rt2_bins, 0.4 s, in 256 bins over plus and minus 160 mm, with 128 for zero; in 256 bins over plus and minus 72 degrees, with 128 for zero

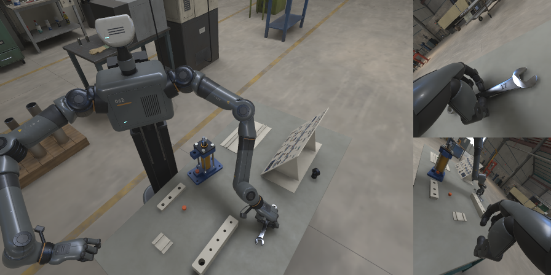R 549 -295 974, 2 28 -96, 11 95 28, 11, tips 17 27 107, 26 66 109, 6 44 75, -13 40 66. L 601 413 785, 3 2 -100, -61 -79 -4, 4, tips 17 -30 107, 25 -58 108, 6 -44 69, -13 -41 61. Base. Camera 981 51 1839, -69 19 -70, 32 95 -6

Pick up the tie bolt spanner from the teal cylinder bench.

0 128 128 128 128 128 128 226 128 128 128 128 128 128 128 128 128 128 128 128 128 128 131 128 128 128 255 128 125 127 128 130 127 128 128 128 128 128 127 128 128 128
